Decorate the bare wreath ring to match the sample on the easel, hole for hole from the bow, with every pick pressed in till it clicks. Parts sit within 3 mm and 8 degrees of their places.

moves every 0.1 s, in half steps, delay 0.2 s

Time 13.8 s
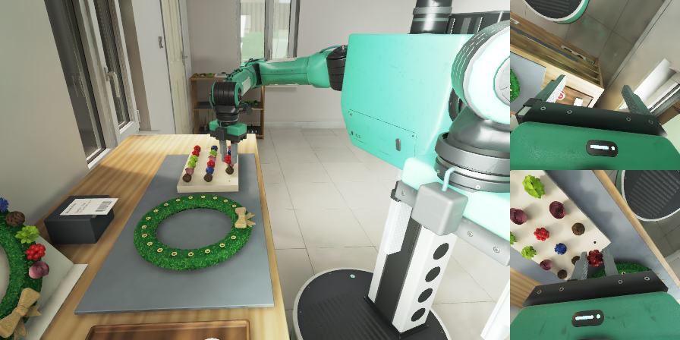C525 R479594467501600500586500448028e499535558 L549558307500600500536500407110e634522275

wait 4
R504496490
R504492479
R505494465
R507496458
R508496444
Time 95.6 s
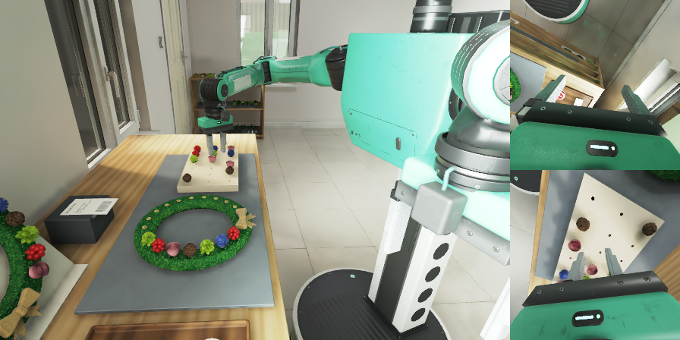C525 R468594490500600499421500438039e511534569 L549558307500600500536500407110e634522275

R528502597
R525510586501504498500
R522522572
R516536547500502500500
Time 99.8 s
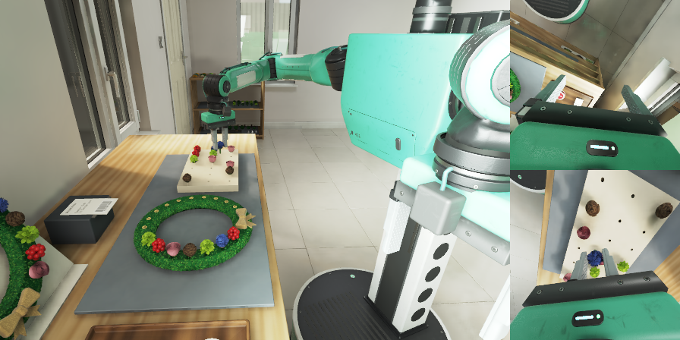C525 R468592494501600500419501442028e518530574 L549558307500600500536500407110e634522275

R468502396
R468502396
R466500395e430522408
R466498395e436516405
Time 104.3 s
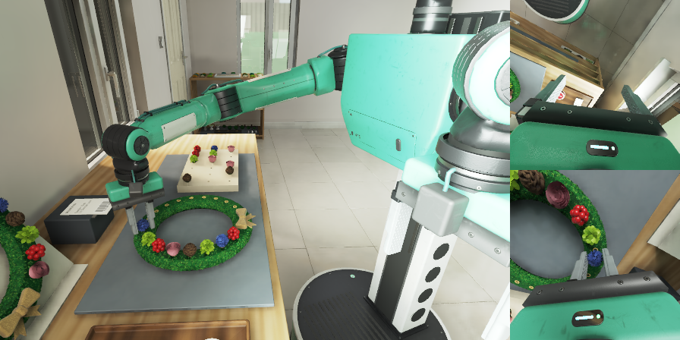C525 R434605391500600500419500441028e476547475 L549558307500600500536500407110e634522275

R500510504
R500508504
R500506504
R500504504
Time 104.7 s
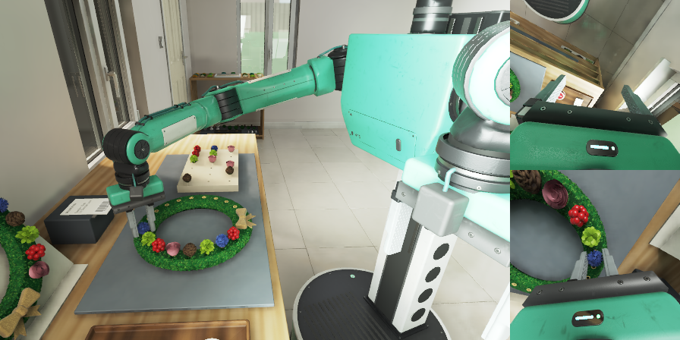C525 R434607391501600500419500441028e476548474 L549558307500600500536500407110e634522275

R501504503
hold
hold
hold
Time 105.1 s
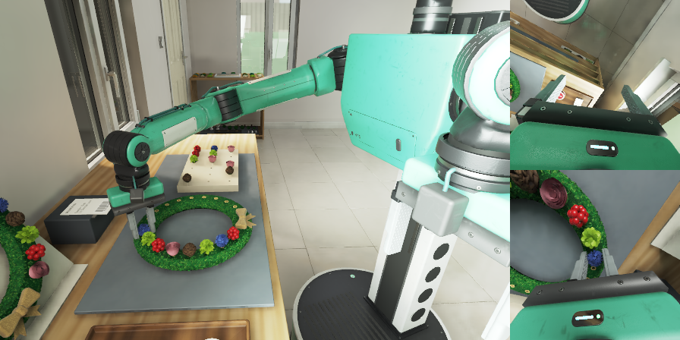C525 R434608391500600500419500441028e476548474 L549558307500600500536500407110e634522275

R501498503
R501494503
hold
R501494503
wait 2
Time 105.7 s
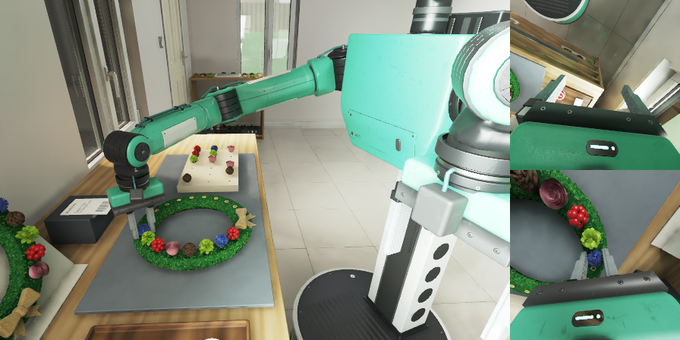C525 R434608391500600500419500442028e476548474 L549558307500600500536500407110e634522275

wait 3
R501496503500500500514
R501496503500500500511
hold
hold
R503500502
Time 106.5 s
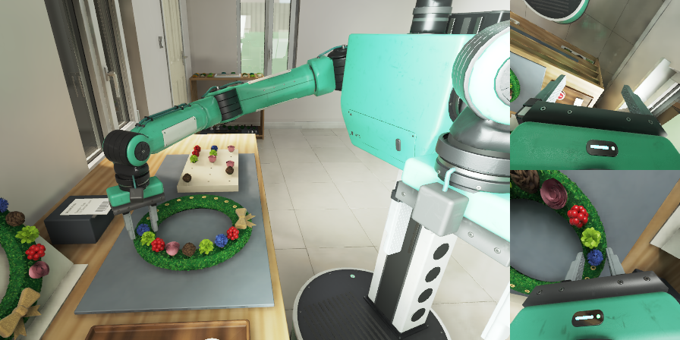C525 R434607391500600500419500442039e476548475 L549558307500600500536500407110e634522275

hold
hold
hold
R501486503
R502474504
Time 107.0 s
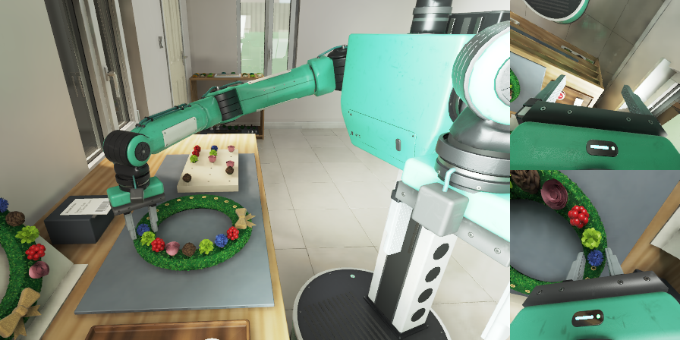C525 R434608391500600500419500442039e476548475 L549558307500600500536500407110e634522275

R503460502498496499500
R506454506500490500500
R510454518500478500500
R516460535500468500500e490480539
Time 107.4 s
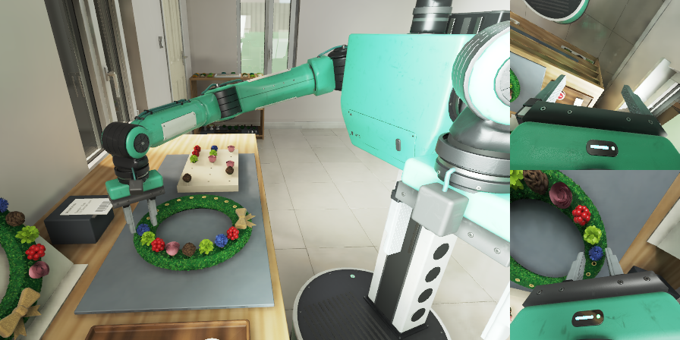C525 R434602391500600499420500440039e476547475 L549558307500600500536500407110e634522275

R519472549500464500500e491484553
R522482556500462500500
R526494558501462498500
R526498558501462498500
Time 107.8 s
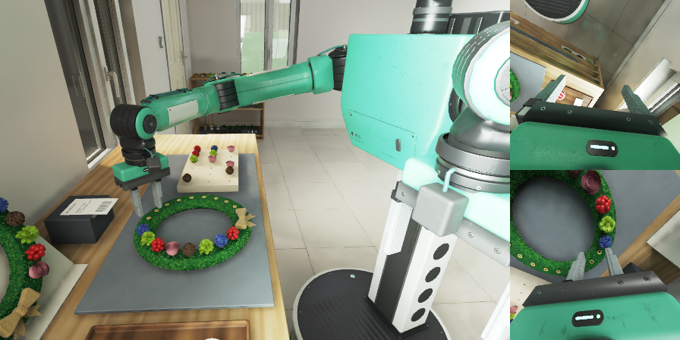C525 R438595400500600500438500421039e474542487 L549558307500600500536500407110e634522275

R524498557501462498500
R524496557498462499500
R524498557498462499500
R523500558500462500500
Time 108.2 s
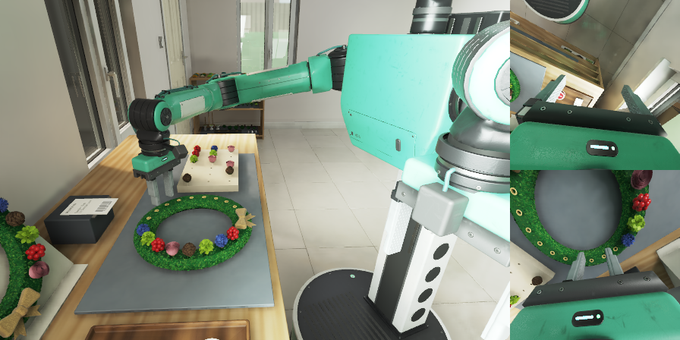C525 R442595410500600500460500409039e474543496 L549558307500600500536500407110e634522275

R524500557501462498500
R524500557501462498500e509492555
R524498557500462500500
R523498558500462500500
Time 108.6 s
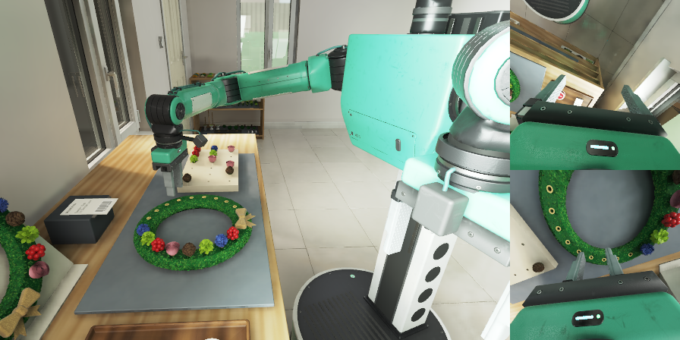C525 R447595422501600500487500401039e476543509 L549558307500600500536500407110e634522275

R526500558501462498500
R526498558501462498500
R526498558500462500500
R527498556500462500500
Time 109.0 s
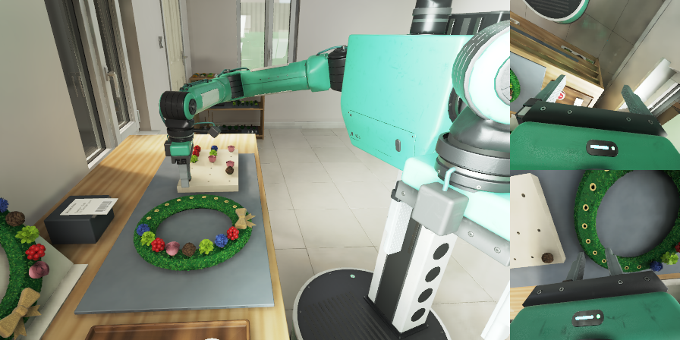C525 R452595434501600500515500401039e478541522 L549558307500600500536500407110e634523275

R525498555500462500500
R523498554500462500500
R522498556500462500500
R525498555501462498500e525484548
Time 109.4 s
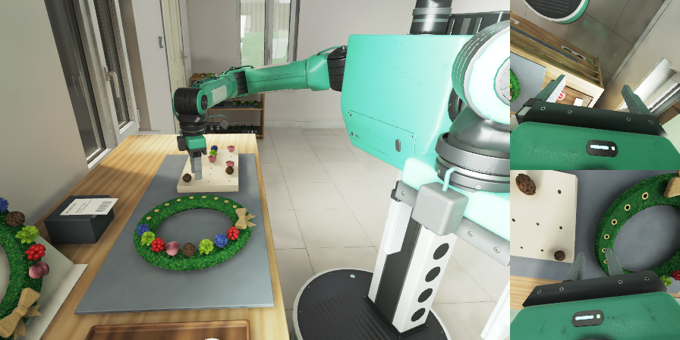C525 R457594445500600500542500409039e483540533 L549558307500600500536500407110e634523275

R525498555501462498500
R524498557500462500500
R524498557500462500500
R521498557500462500500
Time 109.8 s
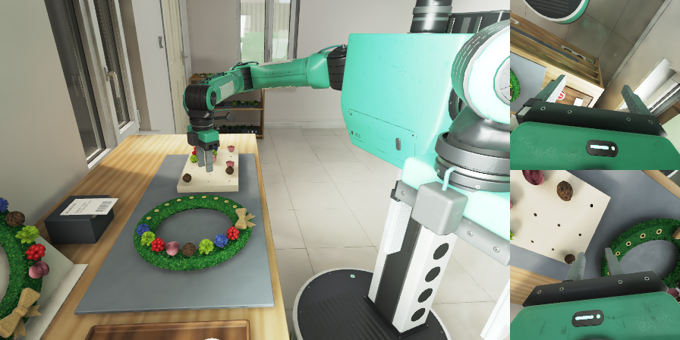C525 R462594456501600500566500424039e489537544 L549558307500600500536500407110e634522275

R522498556500464500500
R524498557500464500500
R524496557500462500500
R525498560500462500500
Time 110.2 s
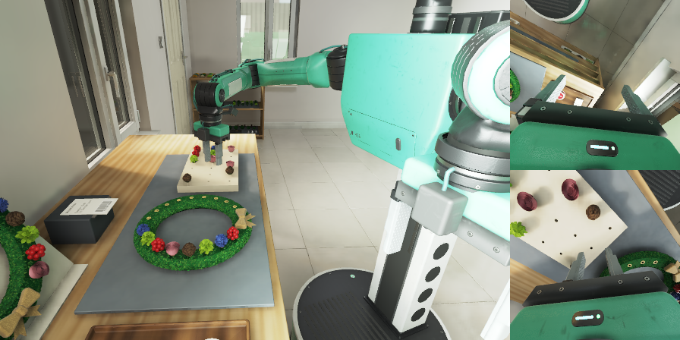C525 R467594468500600500584500445039e496535555 L549558307500600500536500407110e634522275

R526498558500462500500
R524500557500462500500
R522504556501462498500
R522510556503462499500
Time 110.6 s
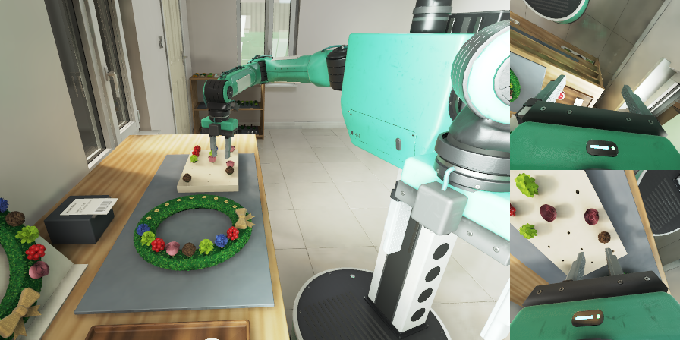C525 R472594482500600500597500474039e509532567 L549558307500600500536500407110e634522275

R521522550502462501500
R520534540500464500500
R515542526500472500500
R507546511500482500500
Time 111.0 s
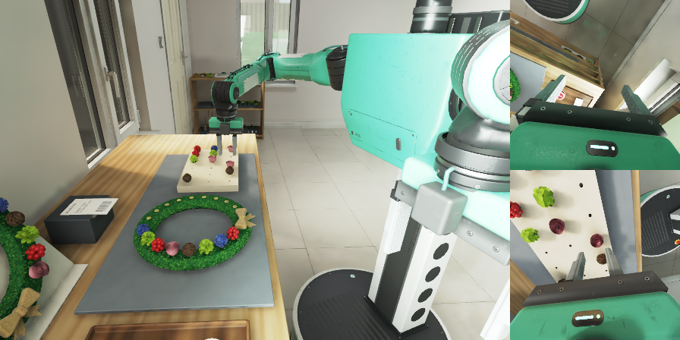C525 R476598491500600501600500498039e516530573 L549558307500600500536500407110e634522275

R502542504500492500500
R502534501
R502522501
R502514501
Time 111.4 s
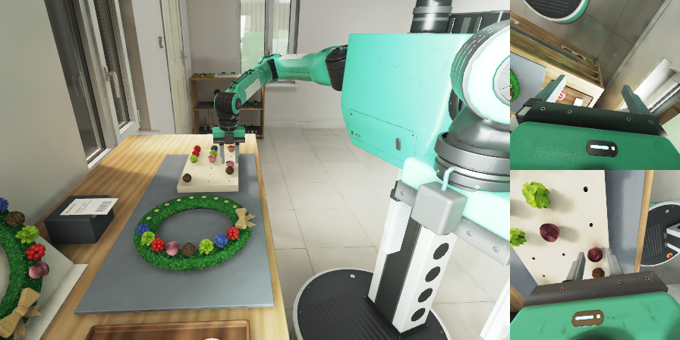C525 R477608493500600501600500510039e518531574 L549558307500600500536500407110e634522275

hold
hold
hold
hold
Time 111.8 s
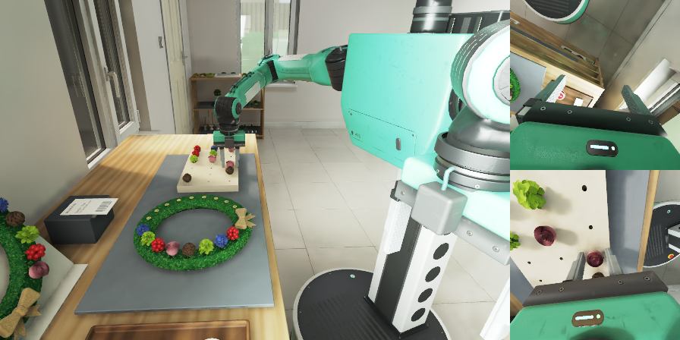C525 R477610493500600501600500509039e518531574 L549558307500600500536500407110e634522275

R503498499
hold
hold
hold
R501498498500498500461
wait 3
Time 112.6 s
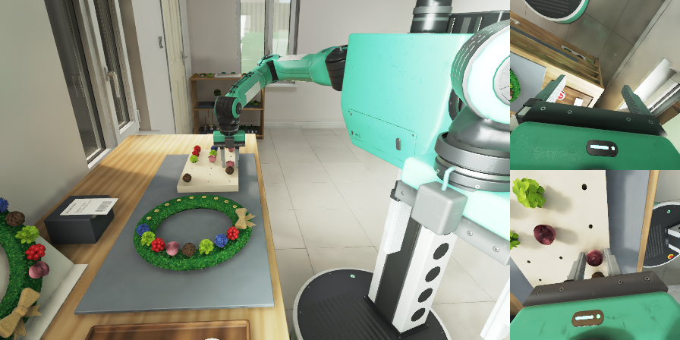C525 R477610493500600501599500510028e517532574 L549558307500600500536500407110e634522275

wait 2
R502492501
R502482501
R502470501
R503462499
R501452498
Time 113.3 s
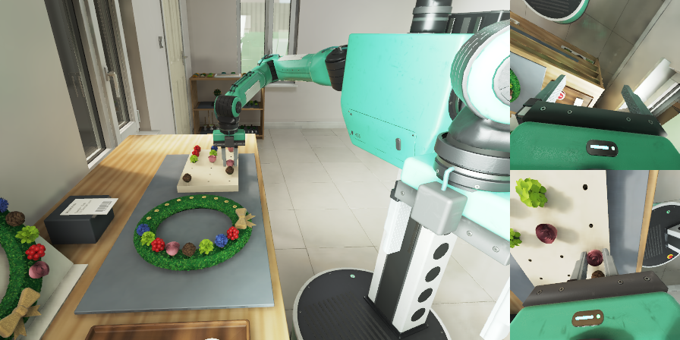C525 R477608493500600501599500510028e518531574 L549558307500600500536500407110e634522275

R498444492
R487446471
R477456449e449504464
R467474428e429510447
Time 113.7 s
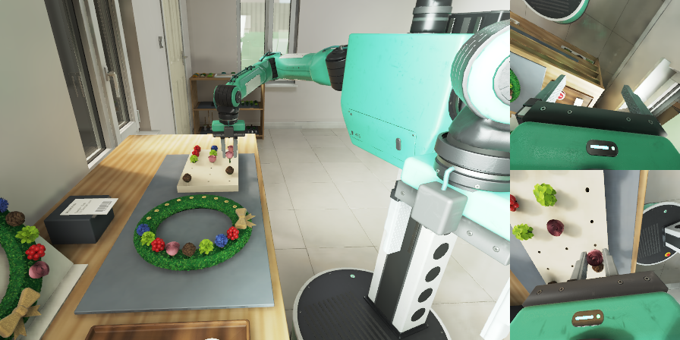C525 R477599492500600501599500510028e518529575 L549558307500600500536500407110e634522275

R462488416
R459496409
R458496408
R454498406
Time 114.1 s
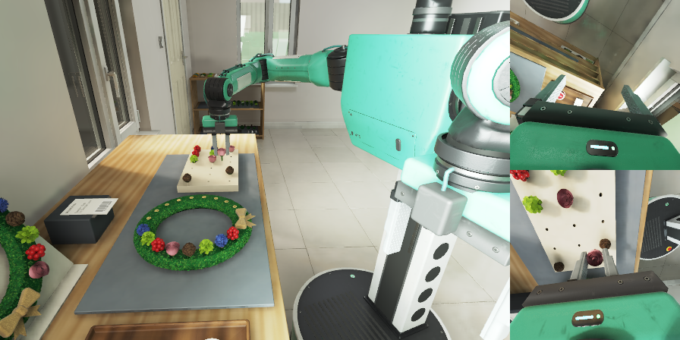C525 R470593478500600501599499510028e505532564 L549559307500600500536500407110e634523275

R452500405
R452500405
R453498408
R454496411
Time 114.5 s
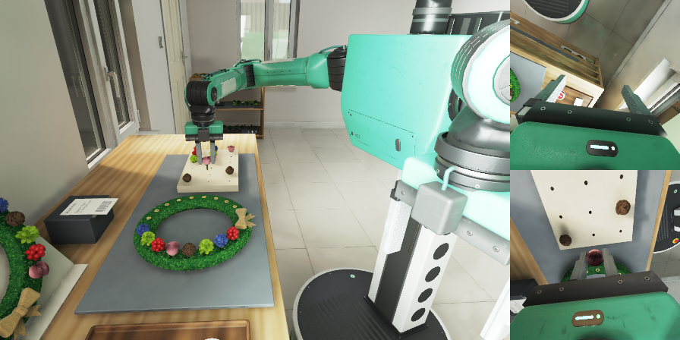C525 R460592459501600501599499510028e490536547 L549558307500600500536500407110e634523275

R454498414e459500409
R454498414
R454498414
R455498412
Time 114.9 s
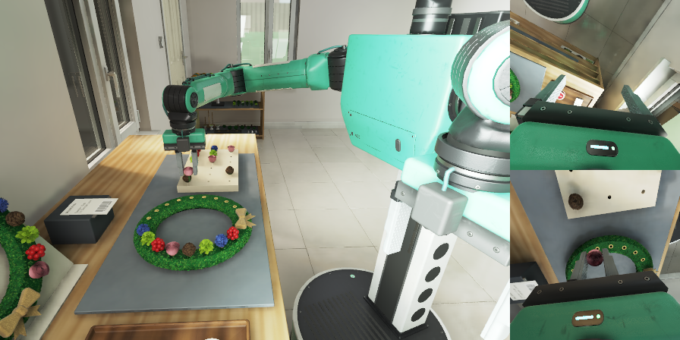C525 R450592439501600501599499510028e480538527 L549558307500600500536500407110e634523275

R458496416
R462496420
R463498426
R468502434
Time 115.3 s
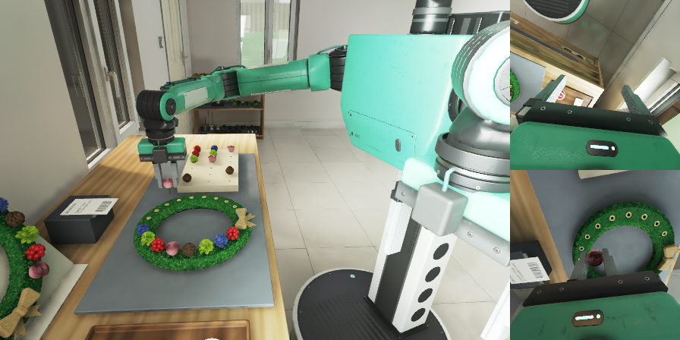C525 R441592420501600501599499510028e474538507 L549558307500600500536500407110e634523275

R470508442
R476516455
R482524468
R489528484e503506472
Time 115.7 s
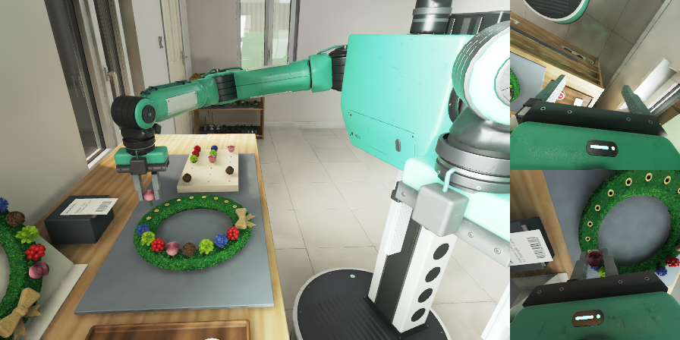C525 R433593406501600501599499510028e473538490 L549558307500600500536500407110e634523275

R494524494
R500514500
hold
hold
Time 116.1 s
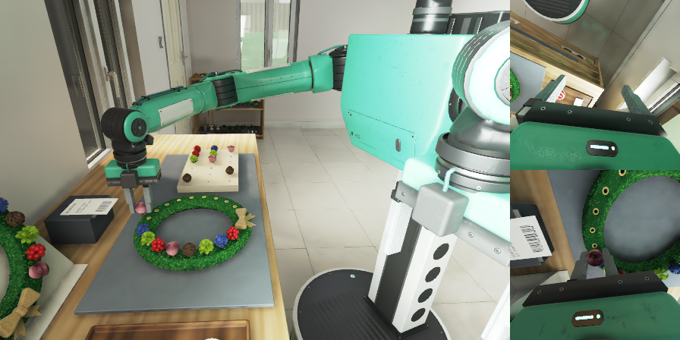C525 R430598401500600501599500510028e473539484 L549558307500600500536500407110e634522275

hold
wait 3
R500498504
hold
hold
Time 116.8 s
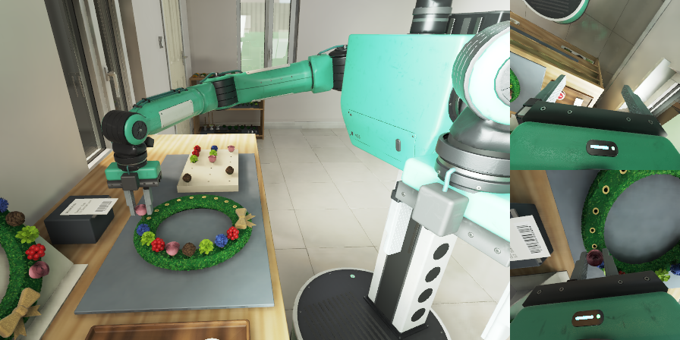C525 R431599401500600501599500510028e473540484 L549558307500600500536500407110e634522275

hold
R503500502
R503504502
R501508503
R498510503
R499512502
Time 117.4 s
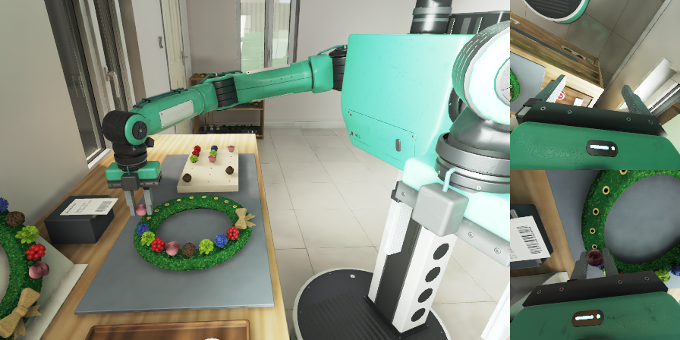C525 R431600401500600501599500510028e473540484 L549558307500600500536500407110e634522275

R502510501
R502508501
R501508503
R501510503
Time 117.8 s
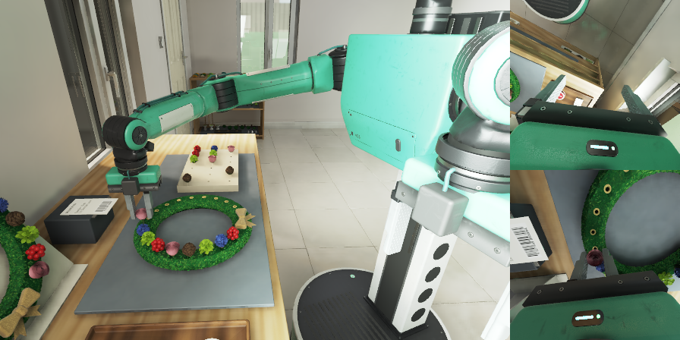C525 R430603401500600501599500510028e474542483 L549558307500600500536500407110e634522275

R501510503
R501510503
R501510503
R501510503
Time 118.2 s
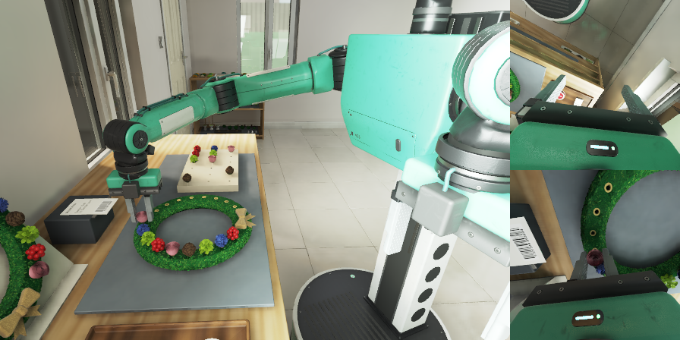C525 R430605401500600501599500510028e474543483 L549558307500600500536500407110e634522275

R501508503
R501508503
R502506501
R501506503
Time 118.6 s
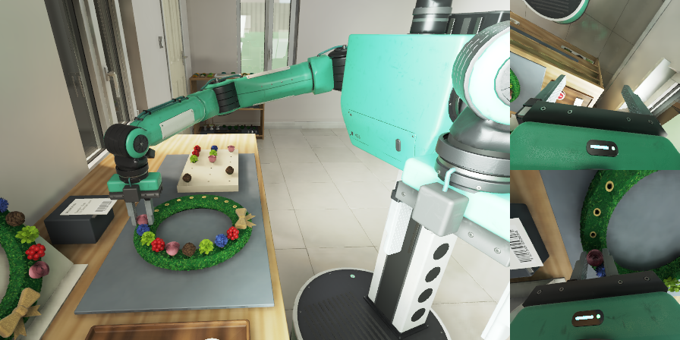C525 R430607401500600501599500510028e474544483 L549558307500600500536500407110e634522275

R501506503
hold
hold
R501502503
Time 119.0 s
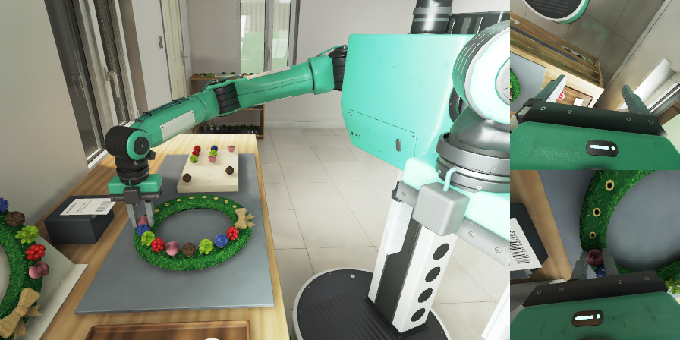C525 R430608400500600501599500510028e474544482 L549558307500600500536500407110e634522275

R501498503
hold
hold
hold
hold
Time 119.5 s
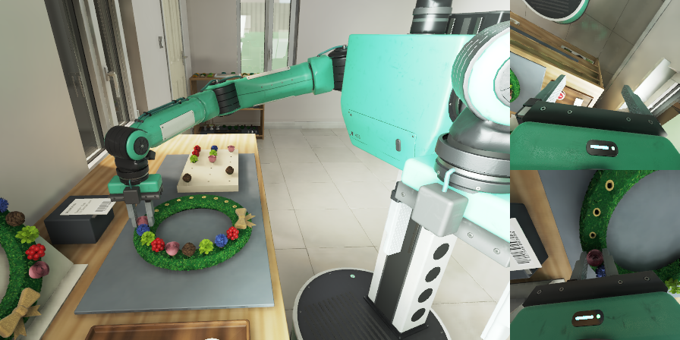C525 R430608400500600501599500510028e474544482 L549558307500600500536500407110e634523275

hold
hold
hold
R501496503
R501494503
hold
R501494503
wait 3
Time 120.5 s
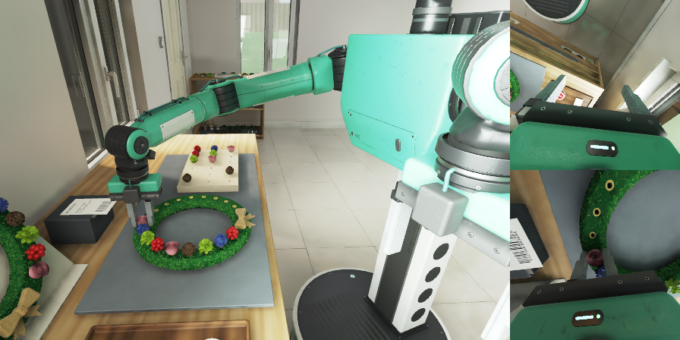C525 R430608401500600501599500510028e474544483 L549558307500600500536500407110e634523275

hold
hold
R503496502500500500515
R503496502500500500511
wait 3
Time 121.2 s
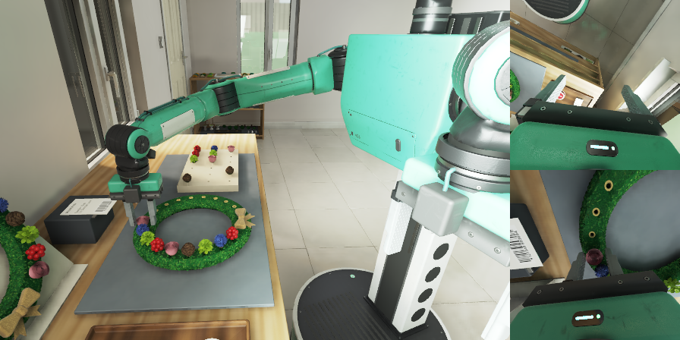C525 R430607401499600501599500510039e474544483 L549558307500600500536500407110e634522275

hold
R501488503
R501474503
R501462503
R503458507500502500500
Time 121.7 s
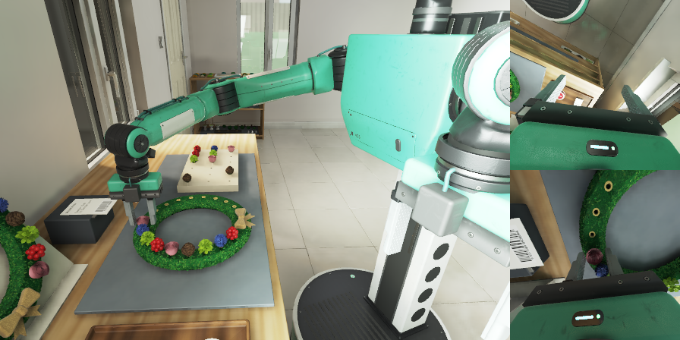C525 R430606401500600501599500510039e474544483 L549558307500600500536500407110e634523275

R506456525500504500500
R508458545500504500500e495478544
R514470569498506499500e496484568
R521482585498508499500
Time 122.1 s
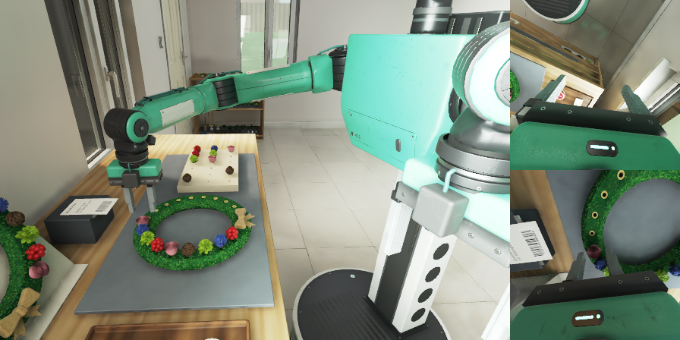C525 R431598404499600501600500509039e473540486 L549559307500600500536500407110e634522275

R522494598500508500500
R523500601501508498500
R523502601501508498500
R524500599500508500500
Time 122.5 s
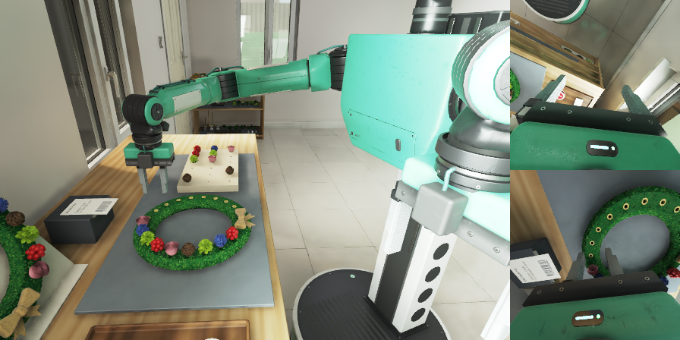C525 R435594421499600501600501503039e474538504 L549558307500600500536500407110e634522275

R525498602500508500500e528494592
R525500602501508498500e532490590
R521502600501508498500
R522506595501506498500
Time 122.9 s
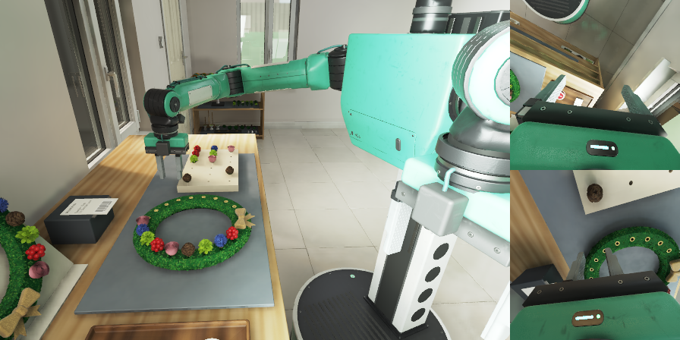C525 R439594442499600501600501497039e479538524 L549558307500600500536500407110e634522275

R517512583500506500500
R515524568500506500500
R510540541
R506548520501502498500
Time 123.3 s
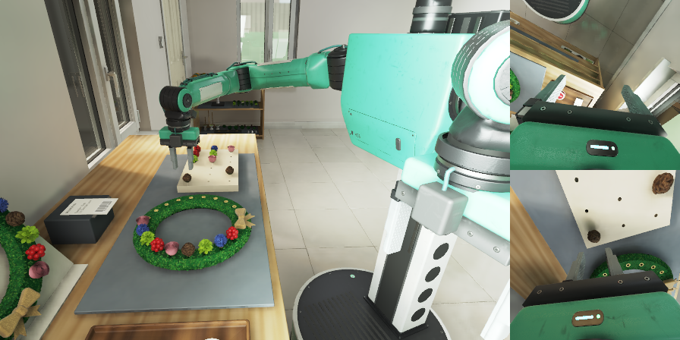C525 R443597461499600501600501492039e487537541 L549558307500600500536500407110e634522275

R503544507
R501536503500502500500
R500526500
R500518500
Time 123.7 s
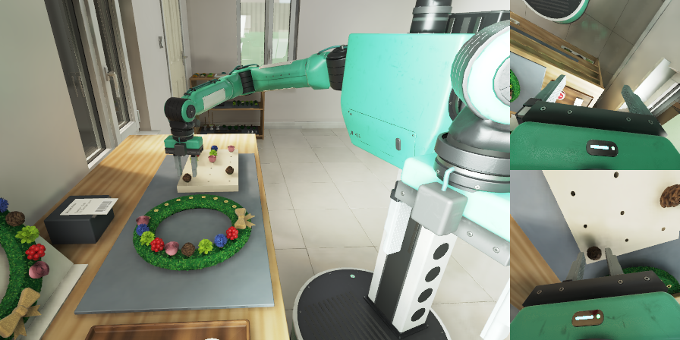C525 R444606465500600501600500491039e490540545 L549558307500600500536500407110e634522275

R502508501
hold
hold
hold
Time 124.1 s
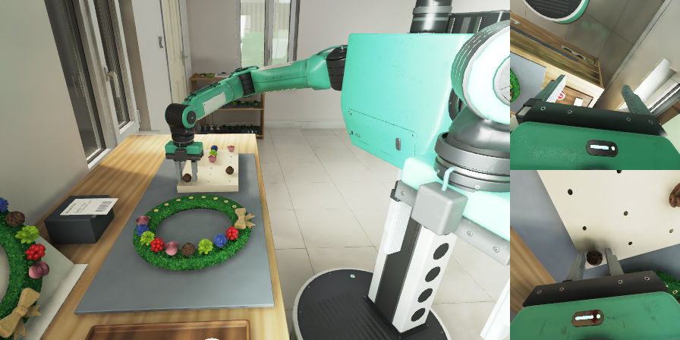C525 R444610465500600501600500490039e490542545 L549558307500600500536500407110e634522275

hold
R501498498
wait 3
R502498501500500500461
hold
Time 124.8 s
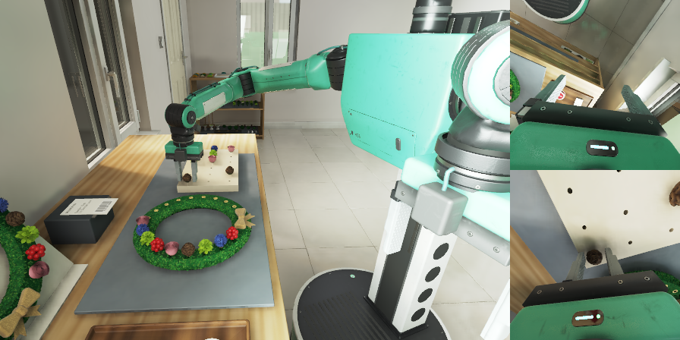C525 R444610464500600501600500490039e490542545 L549558307500600500536500407110e634522275

hold
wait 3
R502492501
R502482501
R502472501
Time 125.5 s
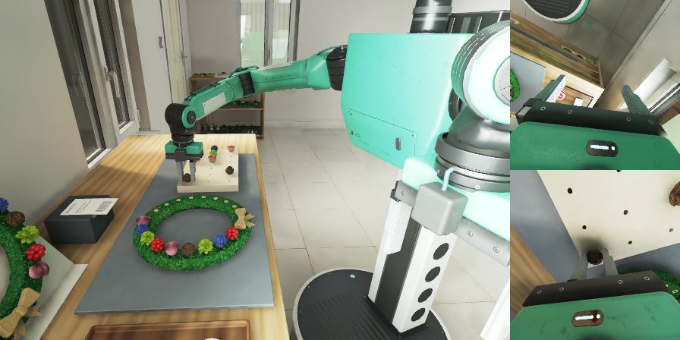C525 R444610464500600501600500490028e490542545 L549558307500600500536500407110e634522275

R500464500e496482500
R500454500
R499446495
R497446475
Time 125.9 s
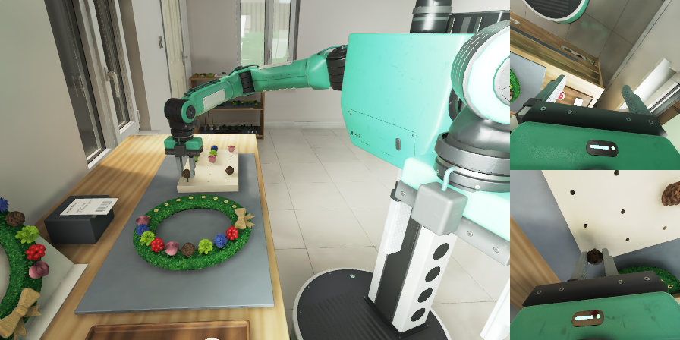C525 R444604464500600501600500490028e490539545 L549558307500600500536500407110e634522275

R491454453
R484472430
R479488415
R477496404
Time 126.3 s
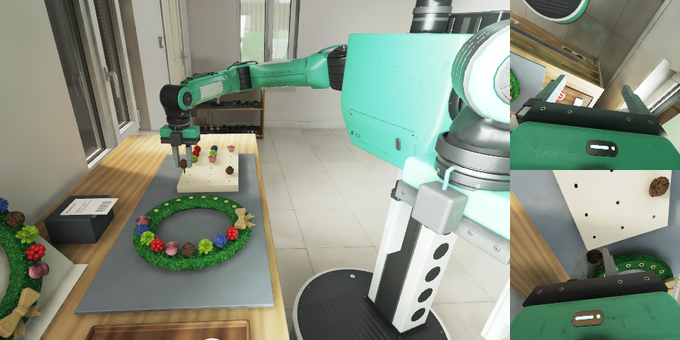C525 R443594459500600501600500490028e487537541 L549558307500600500536500407110e634522275

R477498404e463502407
R477498407e467498407
R477498411
R478498416
